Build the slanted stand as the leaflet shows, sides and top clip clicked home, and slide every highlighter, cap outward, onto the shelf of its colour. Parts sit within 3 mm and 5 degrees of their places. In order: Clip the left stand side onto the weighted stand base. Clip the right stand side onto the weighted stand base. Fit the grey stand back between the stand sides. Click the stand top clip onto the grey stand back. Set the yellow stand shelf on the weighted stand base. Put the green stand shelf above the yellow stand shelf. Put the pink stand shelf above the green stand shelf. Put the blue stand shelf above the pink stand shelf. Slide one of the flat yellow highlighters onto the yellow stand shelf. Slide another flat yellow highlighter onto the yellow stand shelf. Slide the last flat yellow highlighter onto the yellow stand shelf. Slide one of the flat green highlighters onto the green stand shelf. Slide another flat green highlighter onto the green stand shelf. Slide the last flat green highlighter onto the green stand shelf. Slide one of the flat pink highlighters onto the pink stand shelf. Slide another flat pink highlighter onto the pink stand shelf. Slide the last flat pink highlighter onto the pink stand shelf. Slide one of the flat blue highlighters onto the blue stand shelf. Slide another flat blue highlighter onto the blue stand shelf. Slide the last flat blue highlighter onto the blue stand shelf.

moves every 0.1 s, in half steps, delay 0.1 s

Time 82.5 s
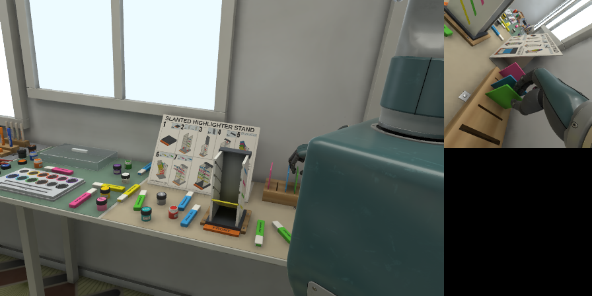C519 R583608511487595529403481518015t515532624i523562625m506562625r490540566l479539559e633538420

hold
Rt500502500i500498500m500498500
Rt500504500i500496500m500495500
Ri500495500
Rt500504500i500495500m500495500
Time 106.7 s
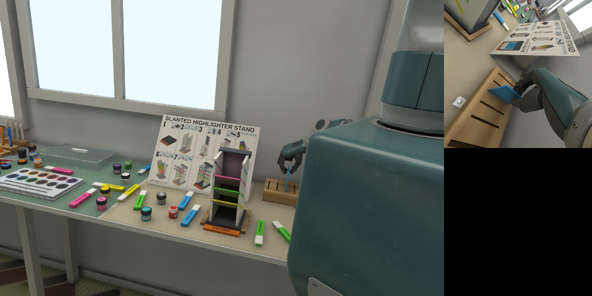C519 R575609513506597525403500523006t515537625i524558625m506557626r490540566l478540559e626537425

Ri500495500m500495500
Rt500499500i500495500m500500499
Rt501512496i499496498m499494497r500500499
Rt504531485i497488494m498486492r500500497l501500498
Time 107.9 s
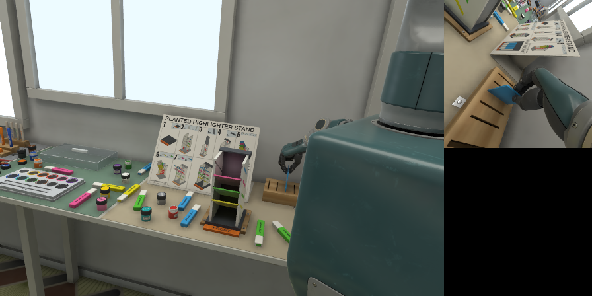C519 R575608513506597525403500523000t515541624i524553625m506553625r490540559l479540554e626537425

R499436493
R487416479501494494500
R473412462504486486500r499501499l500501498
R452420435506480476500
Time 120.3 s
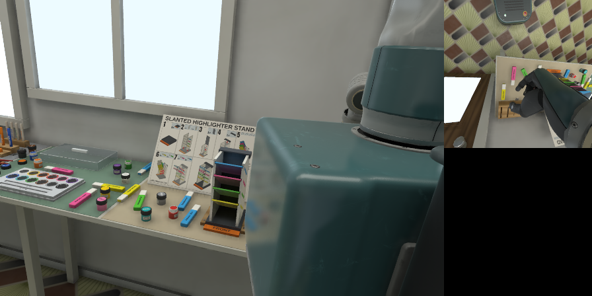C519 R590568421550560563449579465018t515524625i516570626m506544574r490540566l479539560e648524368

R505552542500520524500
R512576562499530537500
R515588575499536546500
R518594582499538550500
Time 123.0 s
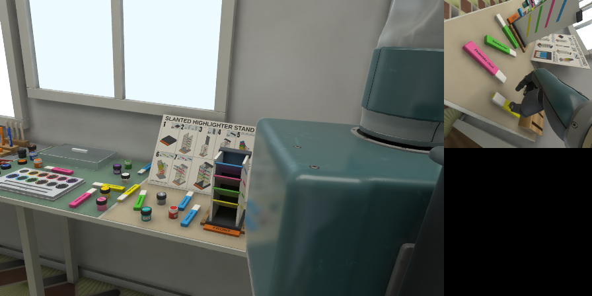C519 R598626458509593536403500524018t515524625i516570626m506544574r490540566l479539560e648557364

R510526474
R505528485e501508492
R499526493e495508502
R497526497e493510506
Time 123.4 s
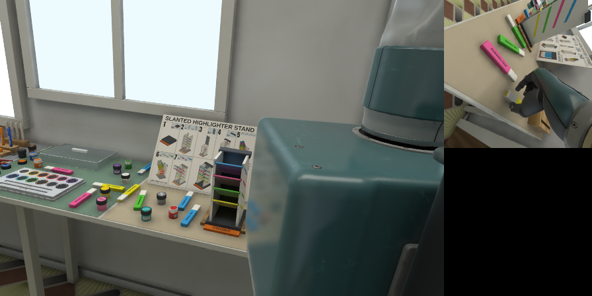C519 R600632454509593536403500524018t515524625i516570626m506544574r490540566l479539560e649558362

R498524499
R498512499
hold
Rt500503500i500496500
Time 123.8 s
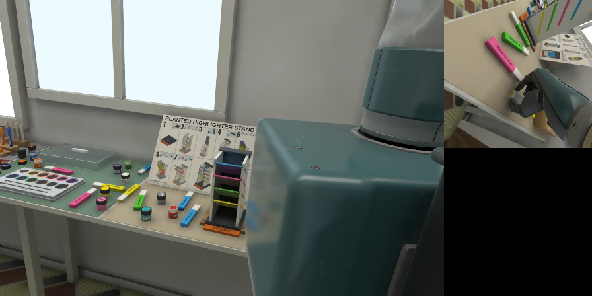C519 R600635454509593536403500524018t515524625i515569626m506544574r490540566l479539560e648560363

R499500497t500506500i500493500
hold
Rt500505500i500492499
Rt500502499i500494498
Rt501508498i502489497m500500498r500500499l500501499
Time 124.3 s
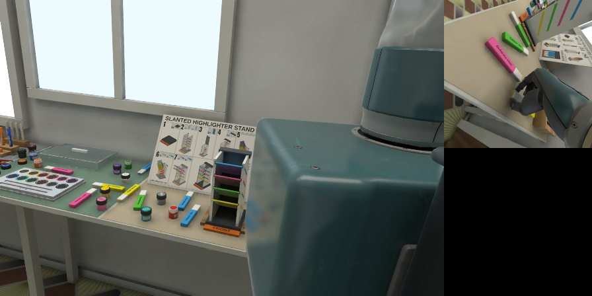C519 R599635454509593536403500524011t515528625i515565626m506544574r490540566l479539560e648560363

Rt502514496i503484495m500500497r500500497l501500497
Rt502517495i503483495m500500497
Rm500500497r500500497l501501497
Rm500500497r500500497l501500497
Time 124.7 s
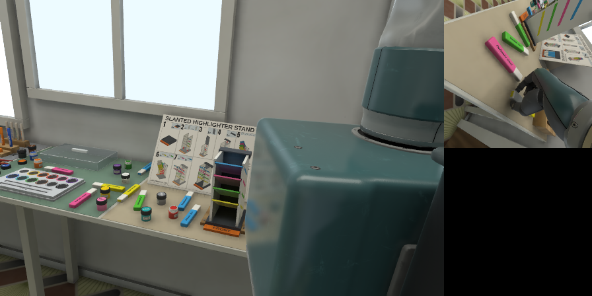C519 R600635454509593536403500524010t515528624i516563626m506544572r490540563l479539557e648560363

Rm500500497
Rm500500497r500500497l500500498
hold
R497498497t502519494i503481493m500500497r500501497l500501498
R497490497t502521493i503479492m500500497
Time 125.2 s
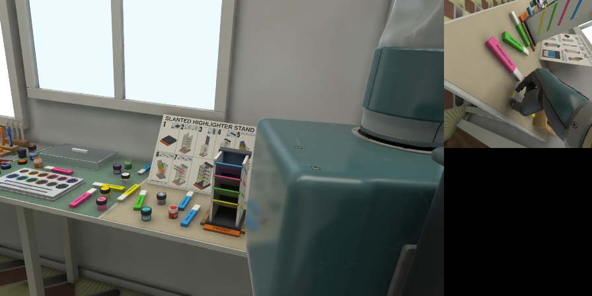C519 R600635454509593536403500524010t515529624i516563626m507544567r491540559l479539554e648560362

R498478499t502519494i503481493l500501498
R498456499t501512497i501488496m500500497r499501498
R493436497t501510497i502490497m500501498
R481420494r499501499l500501499
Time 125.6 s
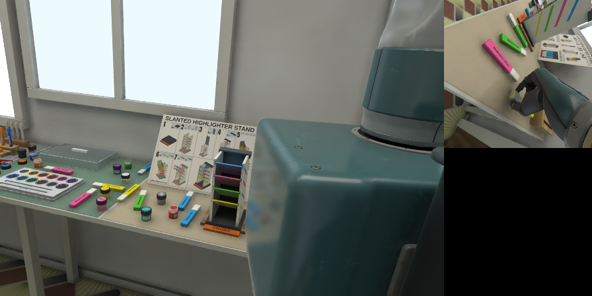C519 R600629454509593536403500524010t515529624i515563626m507544564r490541557l479541552e650556361

R463420485r500502499
R428442470502502501500i501489497e506472501
R400470453504502502500e499484506
R386486440504502502500e497494507
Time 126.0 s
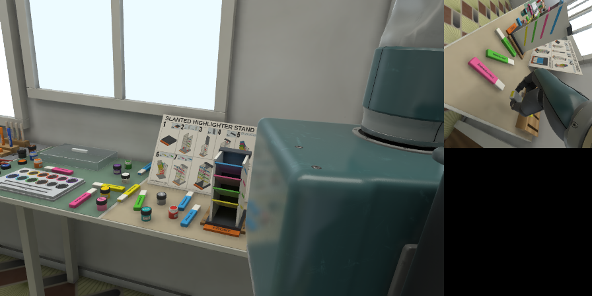C519 R589615450509592537403499525011t515528624i515563626m507545563r490543556l478542551e652550361

R387490434e493502510
R391492431502502501500
R391494429
R392494428502500501500
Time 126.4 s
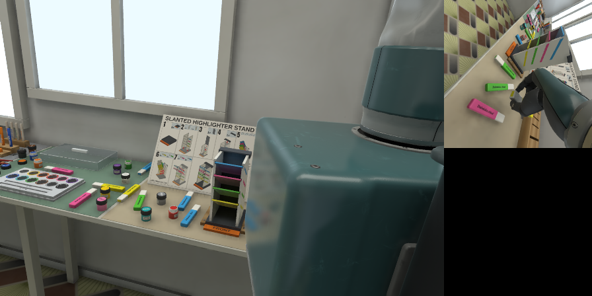C519 R568613438509592539403498525011t515528624i515563626m507545563r490543556l478542551e650551364

R392490428
R392490428503500499500
R391490429
R389490435503500499500
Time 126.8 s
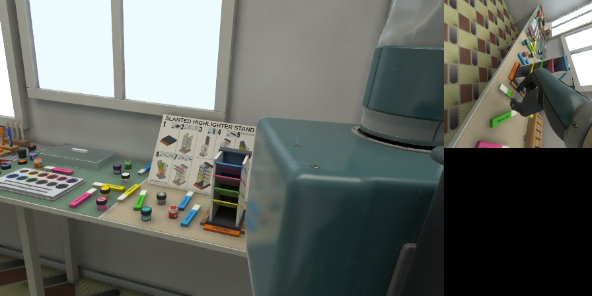C519 R545611422508591540403498525011t515528624i515563626m507545563r490543556l478542551e642559371

R386490442503498497500
R386492460504498495500e400526558
R393496479504498495500
R416498497
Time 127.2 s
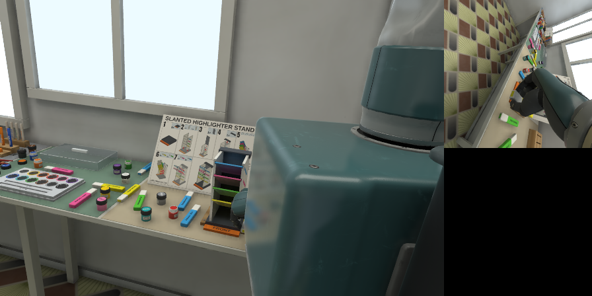C519 R519608410510590543403499524011t515528624i515563626m507545563r490543556l478542551e617568385

R442500507
R470500508
R488500503503498499500
hold
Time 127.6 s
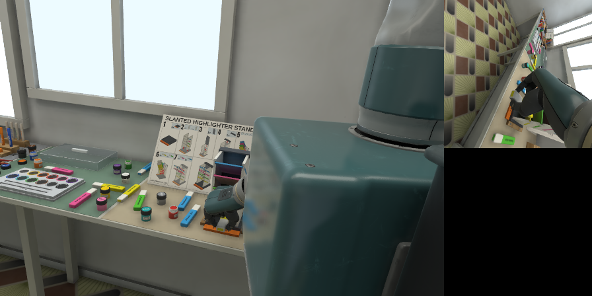C519 R508608412511589544403500524011t515528624i515563626m507545563r490543556l478542551e609569388

R499500497500500500500
hold
hold
hold
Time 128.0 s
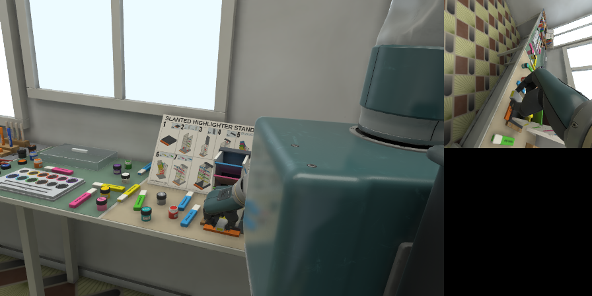C519 R508608412511589544403500524011t515528624i515563626m507545563r490543556l478542551e609569388

hold
R496500498
hold
R498500499
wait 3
R473494506500498500500
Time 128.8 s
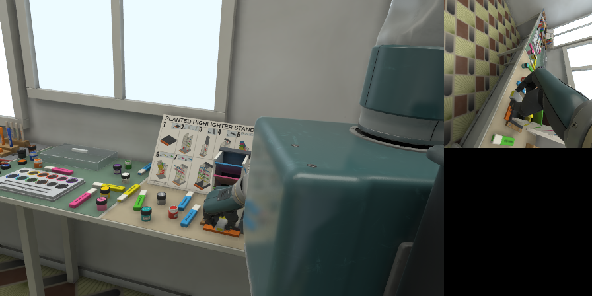C519 R508609412511589544403500524011t515528624i515563626m507545563r490543556l478542551e609569388

R451486516500494500500
R454486530
R473490541498496499500
R495484546
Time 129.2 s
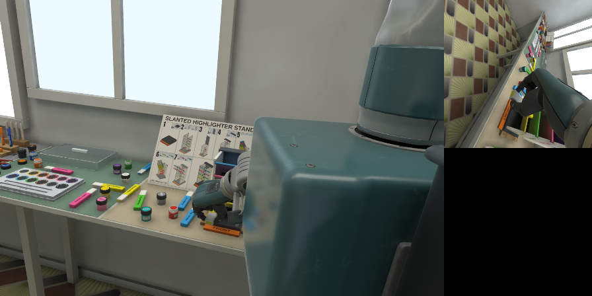C519 R500607418510590543402501520011t515528624i515563626m507545563r490543556l478542551e602567391

R504474545
R504460539e503466512
R502450536
R505460544502500501500
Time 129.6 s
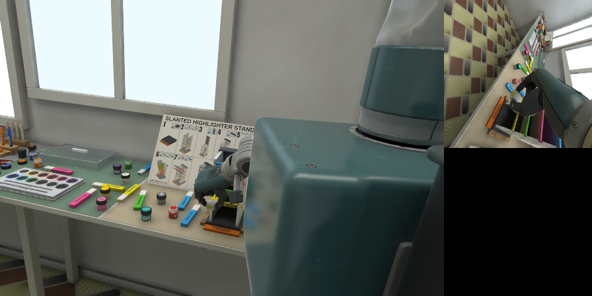C519 R501599428509590543402501520011t515528624i515563626m507545563r490543556l478542551e602560394

R507480553
R509506554
R507524549
R504534541t501513497i502487496
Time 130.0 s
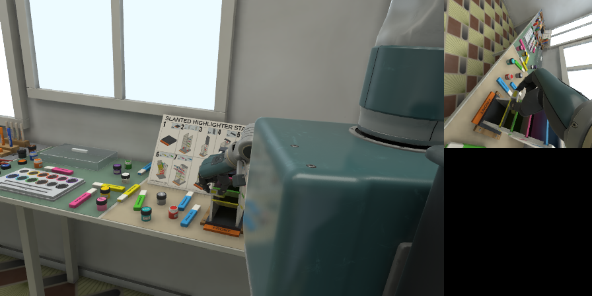C519 R503599439509590544402500520011t515528624i515563626m507545563r490543556l478542551e602558394

R503532532t500508498i501492498
R501520518t500503499i500497499
Rt500499500i500501500
Rt500499500i500501500
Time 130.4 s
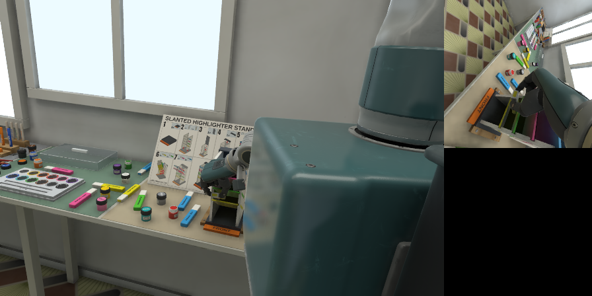C519 R503604444509589544402500520012t515527624i515564626m507545563r490543556l478542551e601560394

Rt500498500i500502500
Rt500498500i500502500
Rt500495500i500506500m500500502r500499501l500499501
Rt500496500m500501504r500499502l501497503
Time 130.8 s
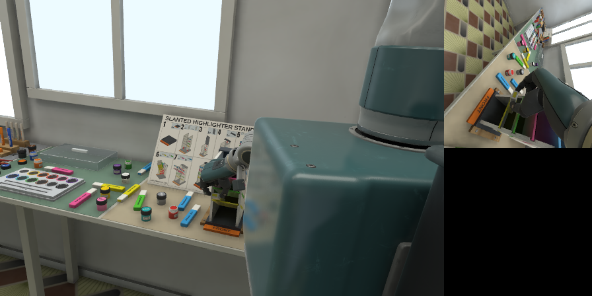C519 R503604444509589544402500520017t515525624i515568626m507545563r490543556l478541551e601560394

Rt500498500m500500506r500498506l500498505
Rm500500506r500499504
Rm500499505l500500503
Rr500498503
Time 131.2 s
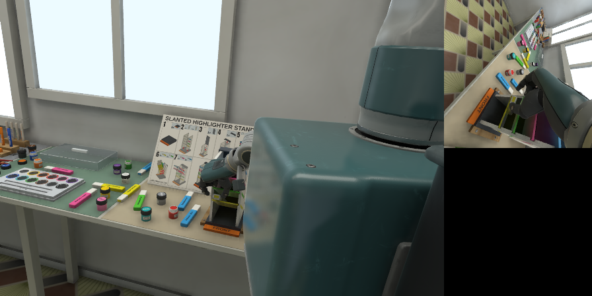C519 R503604444509589544402500520021t515523624i515572626m507545570r490541561l478539556e601560394

Rm499500502r500498503l501500502
Ri500499499m499500502r500499503
Rr500500502l500500502
R498498495i500499500l500500502
R492484474499502502500m500499501r500500502
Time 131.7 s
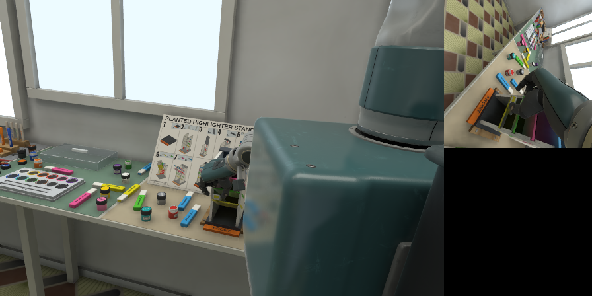C519 R503604444509589544402500520020t515523624i515571625m506544573r490539564l479539558e601560394

R485474454r500501501
R485482445m500499501r500501501
R488496449m500500501e500500500
R491504467
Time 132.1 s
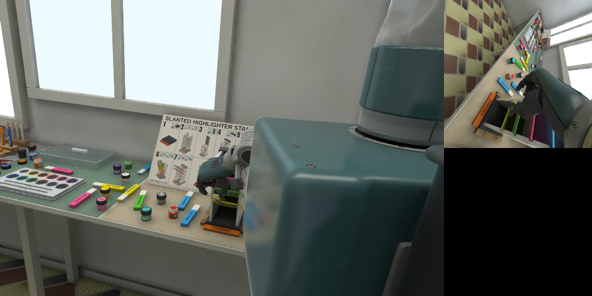C519 R501600435508590544402499521020t515523624i515571626m506543573r490540566l479539559e601560394

hold
hold
hold
hold
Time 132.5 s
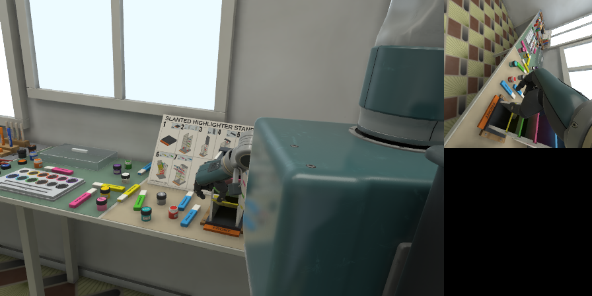C519 R500601432509590543402499521020t515523624i515571626m506543574r490540566l479539559e601560394

B501502500
B502506499
B504511498
R496500498 B506516498
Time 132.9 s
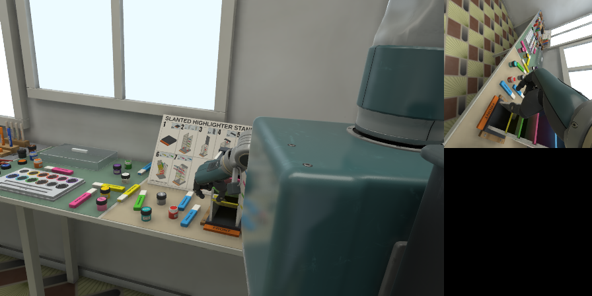C519 R498600433509590543402499521020t515523624i515571626m506543574r490540566l479539559e599560394

B507520498
B508524497
B510529495
B512533494
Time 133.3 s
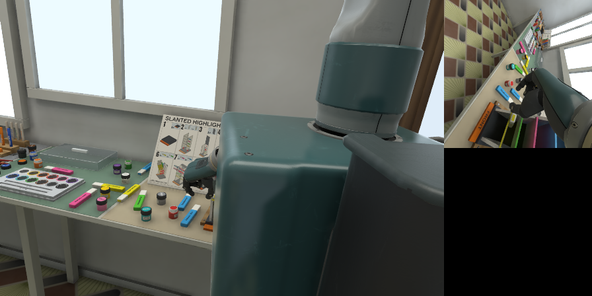C519 R490600437509590543402499522020t515523624i515571626m506543574r490540566l479539559e590560397

B513536494
B514540494
B516544494
B517547493
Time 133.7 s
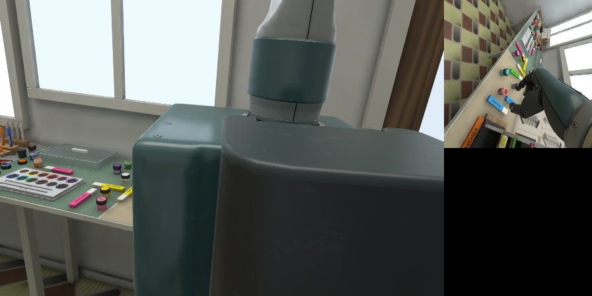C519 R477600443510590543403499524020t515523624i515571626m506543574r490540566l479539559e579560401

B518550492
B519553492
B520556491
B521559491
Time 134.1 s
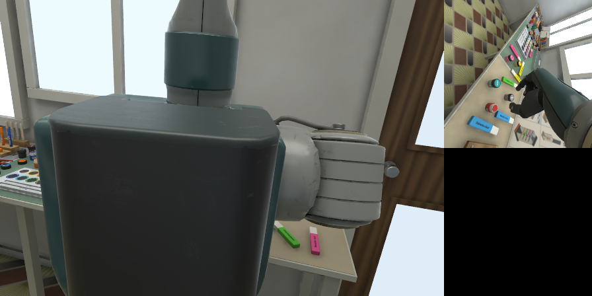C519 R458600452511590543403499526020t515523624i515571626m506543574r490540566l479539559e560560407

B522562490
B523564491
B524565490
B525567490
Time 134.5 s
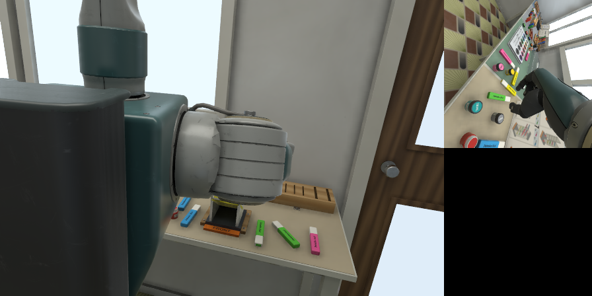C519 R432600465512590542404499529020t515523624i515571626m506543574r490540566l479539559e530560418

B525568489
B525569489
B525570489
B526571489
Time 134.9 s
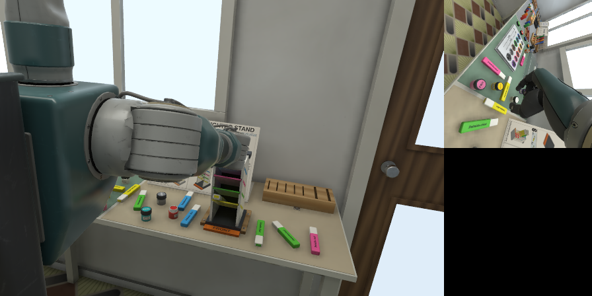C519 R411600478513590542405499532020t515523624i515571626m506543574r490540566l479539559e510560426

B526571489
B526571489
B525571489
B525570489
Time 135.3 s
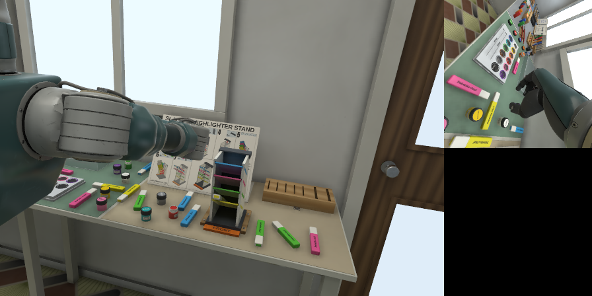C519 R383600495515590542407499535020t515523624i515571626m506543574r490540566l479539559e477560441

B525569490
B525568490
B524567490
B524565489
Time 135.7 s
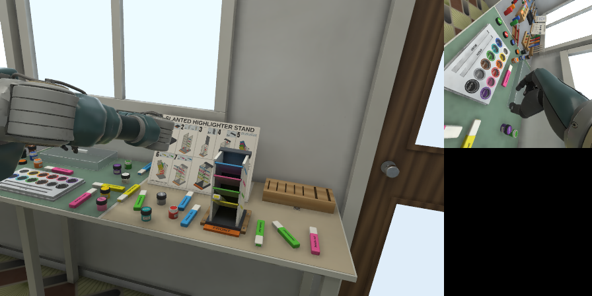C519 R359600510516590541408499538020t515523624i515571626m506543574r490540566l479539559e452560454

B523563490
B522561491
B521558491
B520555491
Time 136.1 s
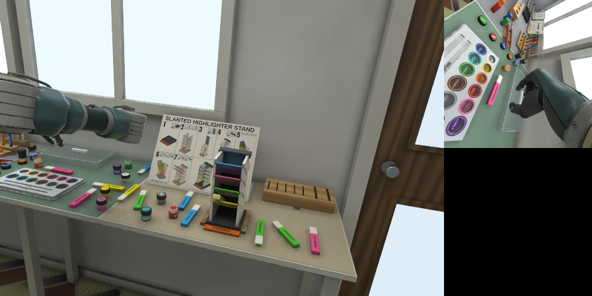C519 R339600525518590541409499541020t515523624i515571626m506543574r490540566l479539559e430560466

B519553492
B518550493
B516546493
B515543493
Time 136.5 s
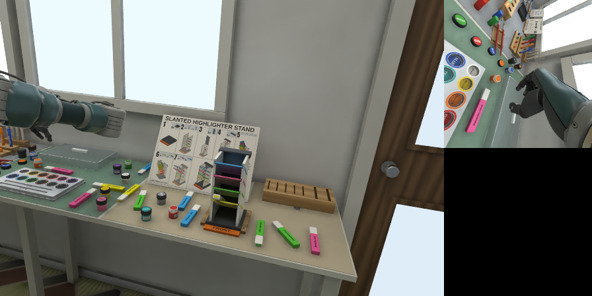C519 R322601537519590540410499543020t515523624i515571626m506543574r490540566l479539559e412560476

B514539494
B513535494
B511531495
B510527496
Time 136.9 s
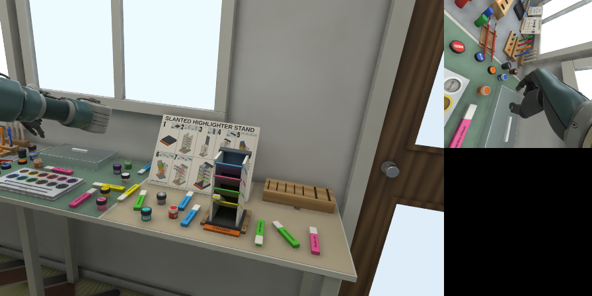C519 R311601546519590540411499545020t515523624i515571626m506543574r490540566l479539559e399560483

B508523497
B506519497
B505515497
B504510498
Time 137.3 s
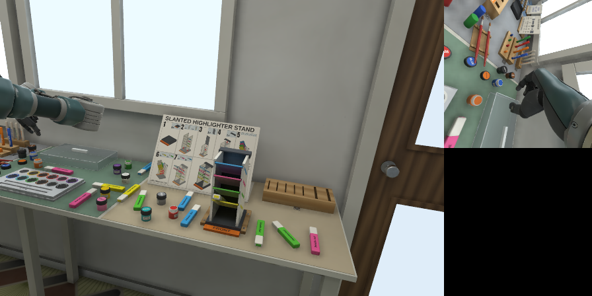C519 R304600551520590540411499546020t515523624i515571626m506543574r490540566l479539559e392560487

B502505499
hold
hold
hold
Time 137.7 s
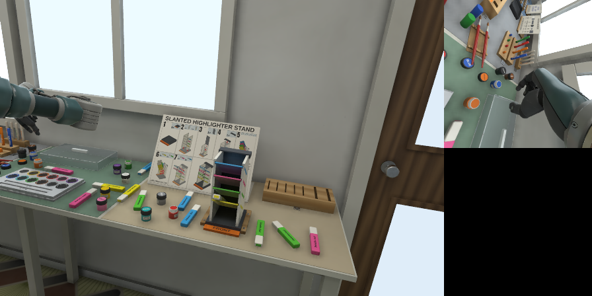C519 R304600552520590540411499546020t515523624i515571626m506543574r490540566l479539559e391560488

hold
hold
R524508485491484496500t500501500i500497499
R552514471483466490500t501508499i501490498m500500499r500500499l500500499
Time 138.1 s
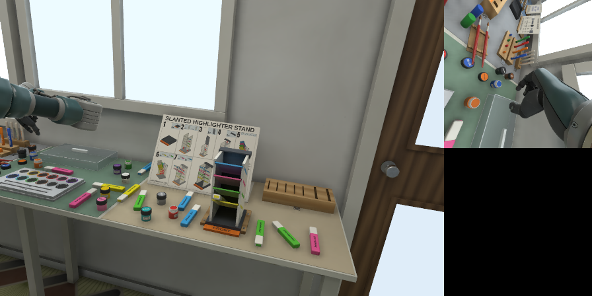C519 R304601551519590539410500544020t515523624i515571626m506543574r490540566l479539559e391560488

R576518462477454488500t500502500i500496499m500500501r499500500l501500500
R584522454473446488500t501509498i501491498m500500498r500500498l500500499
R592522451471444487500t499497501i499505501m500500501r500500501l500500501
R593520449471444487500
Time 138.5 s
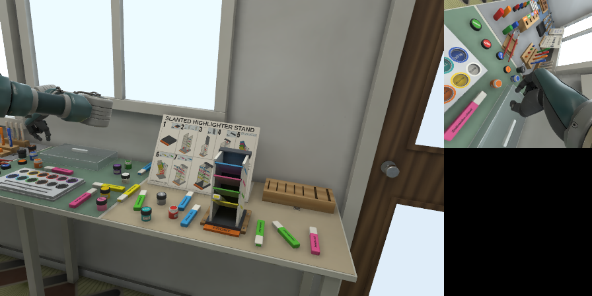C519 R324606541516595528401515504009t516529623i516563624m506543573r490540565l479539559e405554480

R594518446471442487500
R598518443469442486500
R602518443470442484500t500499500e521488483
R605518442470442484500e521484483
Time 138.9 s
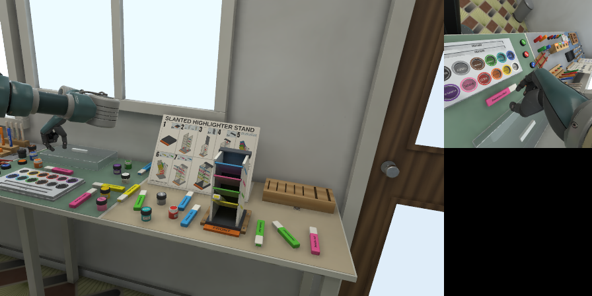C519 R345610530517598515411521460017t515525625i515569625m506543574r490540566l478539560e411553475

R606516440470444484500
R607516438470444484500
R603514441470444484500
R598516443468444483500
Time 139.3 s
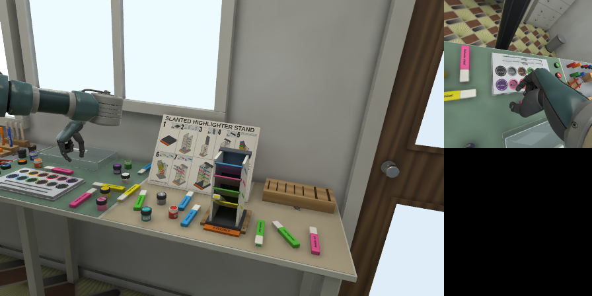C519 R369614517523597502438517424017t515524625i515569625m506543574r490540566l478539560e415551472

R586520449468444483500e500484504
R574526457470446484500e493470516
R551532470475456487500e485472524
R528536482483468490500e480484526
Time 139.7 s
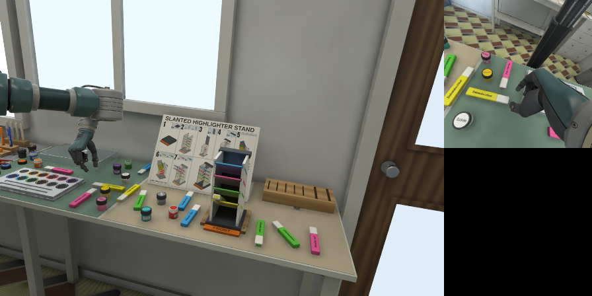C519 R384618508533594494469505405017t515524625i515569625m506543574r490540566l478539560e415548472

R510524491492482494500e486490518
R502510496e491492511
hold
hold
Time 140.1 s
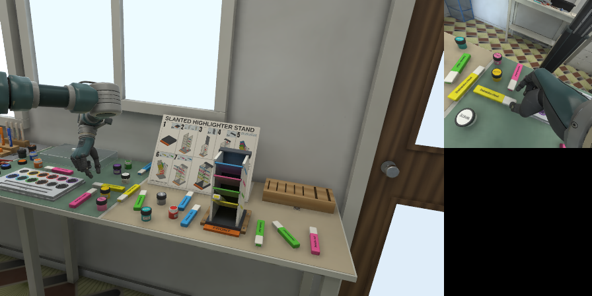C519 R387623507537593493480500402017t515524625i515569625m506543574r490540566l478539560e413545476

hold
hold
R499518502498498499500
R498536505498496499500
R498538504
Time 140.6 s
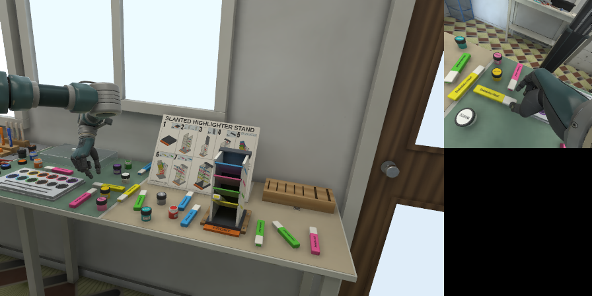C519 R387626507537593492481499402017t515524625i515569625m506543574r490540566l478539560e411547477

R497530501
R499528497
R498526499
R498516499
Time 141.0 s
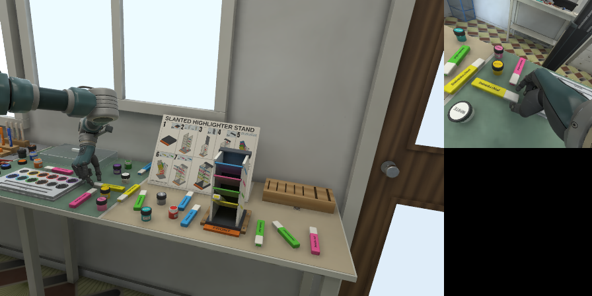C519 R387633508537593492481499402017t515524625i515569625m506543574r490540566l478539560e409551478

hold
hold
Rt500503500i500498500
Rt500506500i500495500
hold
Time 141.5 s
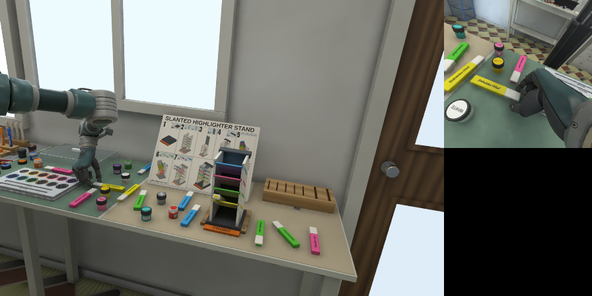C519 R387634508537593493481499402014t515527625i515568625m506543574r490540566l478539560e409551478

Rt500505500i500495500
Rt500502499i500498499
Rt501508498i501492498m500500498r500500498l501500498
Rt501514496i502486496m500500497r500500497
Rt501516495i502485495l501500497
Ri502485495m500500497r500500497l501500497
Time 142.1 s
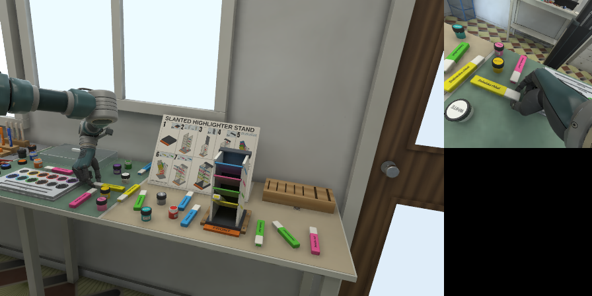C519 R387634508537593493481499402010t515530624i515565625m506544572r490540564l479539558e409551478

Rm500500497r500500497
Rm500500497r500500497l500500498
Rm500500497r500500497l500500498
hold
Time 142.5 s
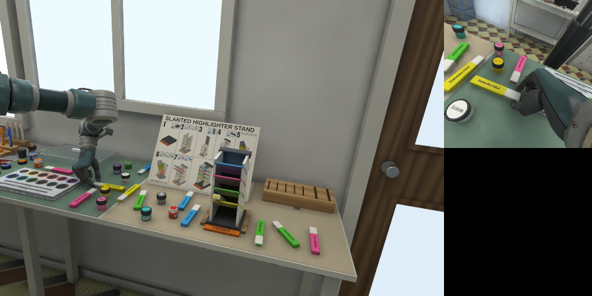C519 R387634508537593493481499402009t515530624i515564625m506544568r491540560l479539554e409551478

Rt502518495i503483495m500500497r500500497l500501498
R499490497t502520493i503480493m500500497l500501498
R497476497t502521493m500500497r500501498
R496452498m500501497l500501498e510472498
R499434497501504498500r499501499e517462492
